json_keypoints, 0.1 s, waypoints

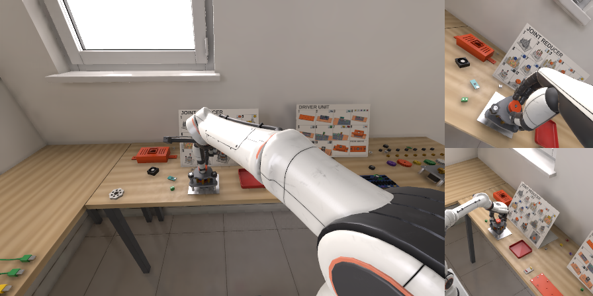R 587 209 128, 3 3 -100, 100 0 3, 30, tips 21 37 177, 34 88 177, 9 87 178, -15 61 80, -31 59 73. Base. Camera 29 153 586, 83 -4 -56, -5 -100 0
{"arm": {"points": [582.8, 205.6, 247.7, 561.8, 209.1, 127.0, 611.6, 209.1, 128.6], "thumb": [20.8, 36.7, 176.8], "index": [33.6, 88.5, 177.5], "middle": [8.6, 87.1, 178.2], "ring": [-14.6, 60.8, 79.7], "little": [-31.1, 59.0, 72.7]}, "base": [0.0, 0.0, 0.000]}

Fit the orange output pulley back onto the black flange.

{"arm": {"points": [583.7, 205.2, 247.6, 559.3, 208.8, 126.9, 615.2, 208.6, 128.5], "thumb": [20.5, 33.7, 177.0], "index": [33.8, 92.4, 177.6], "middle": [8.6, 91.1, 178.4], "ring": [-14.9, 61.3, 79.3], "little": [-30.5, 58.9, 72.6]}, "base": [-0.2, -0.1, 0.000]}
